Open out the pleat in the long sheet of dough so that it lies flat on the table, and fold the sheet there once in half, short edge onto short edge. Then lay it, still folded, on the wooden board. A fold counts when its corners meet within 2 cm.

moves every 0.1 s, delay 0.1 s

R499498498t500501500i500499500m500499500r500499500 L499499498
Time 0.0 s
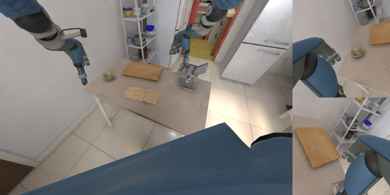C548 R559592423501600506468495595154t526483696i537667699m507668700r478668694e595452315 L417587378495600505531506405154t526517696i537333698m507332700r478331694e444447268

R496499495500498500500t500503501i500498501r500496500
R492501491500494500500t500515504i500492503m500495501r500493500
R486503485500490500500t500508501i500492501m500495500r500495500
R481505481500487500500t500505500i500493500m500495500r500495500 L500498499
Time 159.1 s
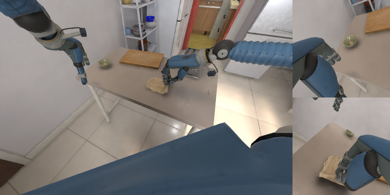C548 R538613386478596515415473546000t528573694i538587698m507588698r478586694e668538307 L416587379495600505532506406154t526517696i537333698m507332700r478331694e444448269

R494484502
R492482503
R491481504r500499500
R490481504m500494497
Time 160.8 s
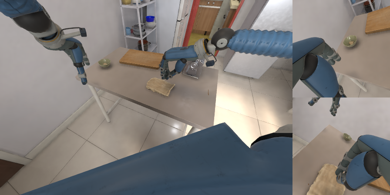C548 R536601389478596516416473546000t527567697i537588700m507586699r478584694e667532312 L418585380495600505532506405154t526517696i537333698m507332700r478331694e446447271

R509509493499500497500t500490500i500508500m500508500r500510500
R511512492498500496500t500497500i500502500m500502500r500503500
R512515492497500495500t500490500i500510500m500510500r500510500
R512518493497500495500t500497500i500503500m500502500r500502500
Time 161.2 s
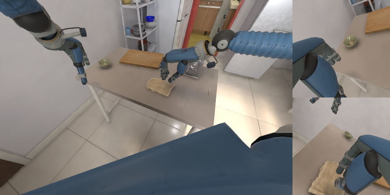C548 R538604388480597515415476547016t526554698i537596700m507596699r478597694e668533311 L418585380495600505532506405154t526517696i537333698m507332700r478331694e446447271

R511519493497500495500t500491500i500509500m500509500r500509500
R509520494497500495500
R507520494497500495500
R505520496498500495500
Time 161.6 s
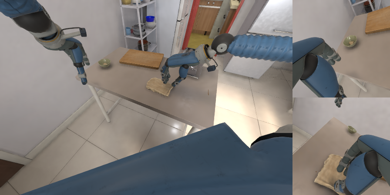C548 R540612385485598511414482547032t526546698i537604700m507604699r478605694e666536310 L416587379495600505532506406154t526517696i537333698m507332700r478331694e444448269

R503518497498500495500
R501516498
R500513498e495502509
R500510498500500499500
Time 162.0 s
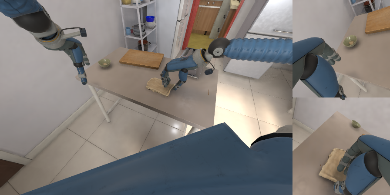C548 R542619384491599508413488547035t526545698i537605700m507605699r478606694e665535312 L416587379495600505532506406154t526517696i537333698m507332700r478331694e444448269

R500507499500500499500
R500505499500500499500r500499500
hold
R499501499500500499500
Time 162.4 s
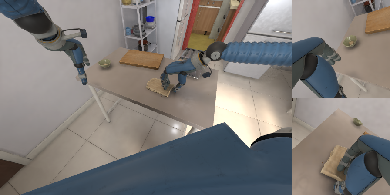C548 R542623384492599508413489548035t526545698i537605700m507605699r478606694e664536313 L416588379495600505532506406154t526517696i537333698m507332700r478331694e444449270

R499500499
hold
hold
R498500500499500499500t500502500i500499500r500495500
